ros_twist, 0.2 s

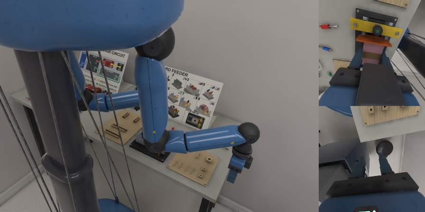R 229 -519 130, 0 0 -100, 100 0 0, 40. L 301 -103 97, 0 0 -100, -100 0 0, 50. Base. Camera -444 -525 855, 73 39 -57, 50 -86 5

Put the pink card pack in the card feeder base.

right_twist: {linear: {x: 0.000, y: 0.000, z: 0.000}, angular: {x: 0.00, y: 0.00, z: 0.00}}
right_gripper: {position: 0.040}
left_twist: {linear: {x: 0.001, y: -0.001, z: -0.009}, angular: {x: 0.00, y: 0.00, z: 0.00}}
left_gripper: {position: 0.040}
cmd_vel: {linear: {x: 0.000, y: 0.000}, angular: {z: 0.00}}
